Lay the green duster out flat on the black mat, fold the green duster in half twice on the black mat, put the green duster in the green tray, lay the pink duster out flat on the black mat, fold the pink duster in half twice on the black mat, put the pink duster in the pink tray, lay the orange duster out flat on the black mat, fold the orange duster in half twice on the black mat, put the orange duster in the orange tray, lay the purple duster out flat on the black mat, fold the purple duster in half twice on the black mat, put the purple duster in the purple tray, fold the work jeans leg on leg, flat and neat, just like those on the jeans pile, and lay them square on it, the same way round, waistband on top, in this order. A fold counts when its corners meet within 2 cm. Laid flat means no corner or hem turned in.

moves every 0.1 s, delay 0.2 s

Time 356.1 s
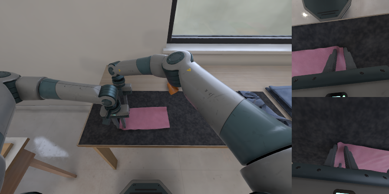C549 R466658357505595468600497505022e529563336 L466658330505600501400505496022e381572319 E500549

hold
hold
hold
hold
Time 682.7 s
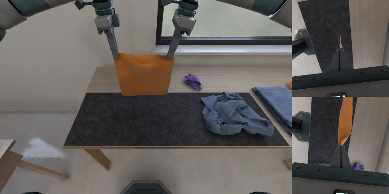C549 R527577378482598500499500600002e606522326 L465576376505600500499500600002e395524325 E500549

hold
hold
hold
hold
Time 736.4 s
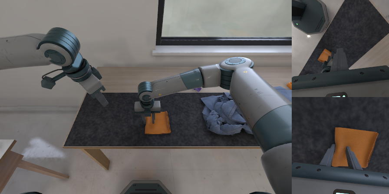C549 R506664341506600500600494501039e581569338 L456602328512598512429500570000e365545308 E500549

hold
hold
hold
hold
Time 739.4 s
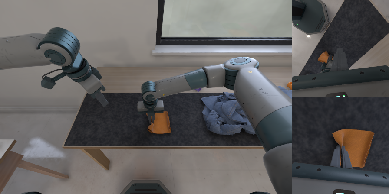C549 R509663341507600501600493501004e584569337 L456602328512598512429500570000e365545308 E500549

hold
R503493499
R504484499
R507473499
R511465499500500501500
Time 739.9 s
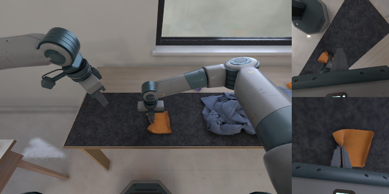C549 R510662341507600501600493500004e585568337 L456602328512598512429500570000e365545308 E500549

R516463499500500502500
R520463500500500503500e529475494
R524465500500500504500
R526465501499500504500
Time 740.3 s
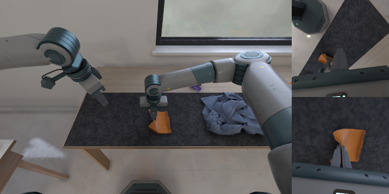C549 R514651341505600501600495501004e591561336 L456602328512598512429500570000e365545308 E500549

R527465501499500504500
R527465500
R526463500500500502500
R526462500
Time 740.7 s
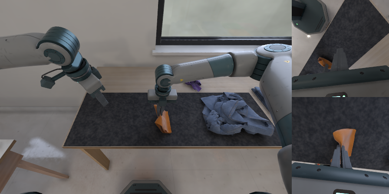C549 R522640342500600501600500501004e603554332 L456602328512598512429500570000e365545308 E500549

R526461501
R525460503
R523460502e520474487
R522460502
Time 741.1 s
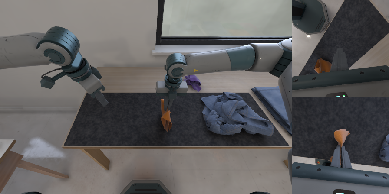C549 R530628342499600501600501501004e612547328 L456602328512598512429500570000e365545308 E500549

R520460501
R519460501
R519459500
R518457500
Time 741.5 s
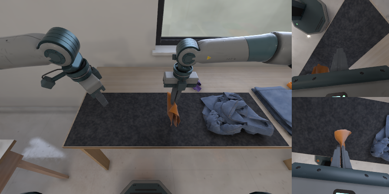C549 R536616343499600501600501501004e618539324 L456602328512598512429500570000e365545308 E500549

R518456501
R517456502
R516456503e509478488
R514458502
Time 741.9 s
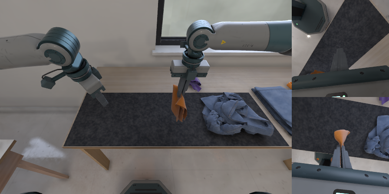C549 R542603344499600501600501501004e622532319 L456602328512598512429500570000e365545308 E500549

R510465501
R507474499
R504485499
R502492499
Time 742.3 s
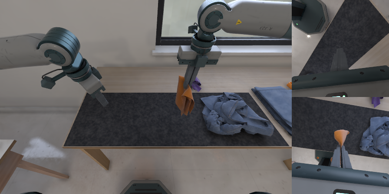C549 R545591345499600501600500500004e625526316 L456602328512598512429500570000e365545308 E500549

hold
hold
hold
hold
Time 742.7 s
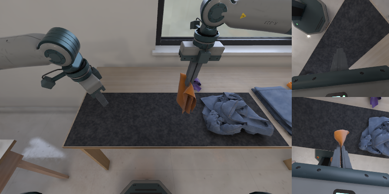C549 R546589345500600501600500501004e625526316 L456602328512598512429500570000e365545308 E500549

hold
hold
R499499498
hold
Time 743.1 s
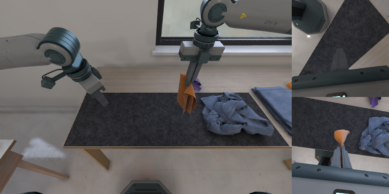C549 R546589345500600501600500501004e625526316 L456602328512598512429500570000e365545308 E500549

hold
hold
hold
hold
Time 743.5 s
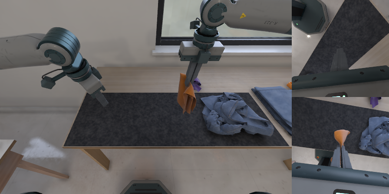C549 R546589345500600501600500501004e625526316 L456602328512598512429500570000e365545308 E500549

hold
hold
B500497500
B500492500
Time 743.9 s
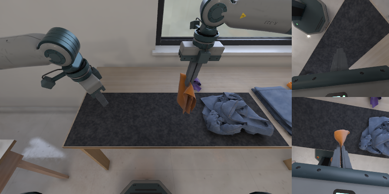C549 R546589345500600501600500501004e625526316 L456602328512598512429500570000e365545308 E500549

B500487500
R503500499 B500483500
B500479500
B500474500
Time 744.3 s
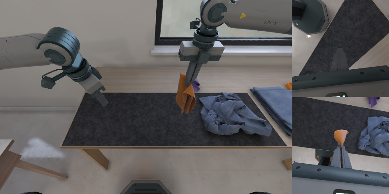C549 R546589345500600501600500501004e625526316 L456602328512598512429500570000e365545308 E500549

B500470500
B500467499
B500463499
B500459500
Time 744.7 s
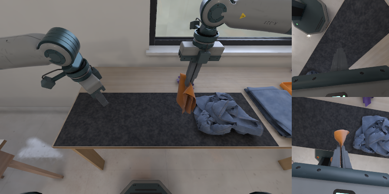C549 R546589345500600501600500501004e625526316 L456602328512598512429500570000e365545308 E500549

B500455500
B500452499
B500448499
B500445500
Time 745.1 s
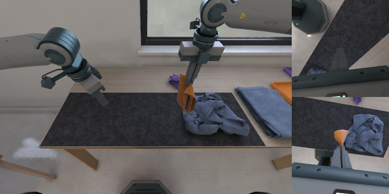C549 R546589345500600501600500501004e625526316 L456602328512598512429500570000e365545308 E500549

B500442500
B500440499
B500437499
B500434500
